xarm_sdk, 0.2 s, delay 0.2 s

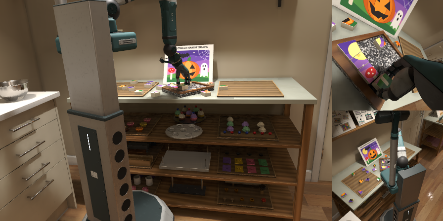R 466 -137 65, -13 -2 -99, 96 -26 -12, 39, tips 15 18 125, 21 72 125, 5 73 126. Base. Camera -831 -954 402, 77 56 -31, 57 -82 -6
arm.set_servo_cartesian([466.1, -136.9, 64.9, -172.8, 3.0, 75.0])
arm.set_gripper_position(345)
arm.move_thumb(14.8, 18.4, 124.7)
arm.move_index(21.0, 72.2, 125.2)
arm.move_middle(4.6, 72.6, 125.7)
base.move(0.0, 0.0, 0.0)

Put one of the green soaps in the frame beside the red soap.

arm.set_servo_cartesian([465.6, -134.1, 60.8, -172.9, 3.0, 75.0])
arm.set_gripper_position(215)
arm.move_thumb(15.1, 26.6, 123.6)
arm.move_index(20.8, 67.7, 124.4)
arm.move_middle(4.3, 68.2, 124.5)
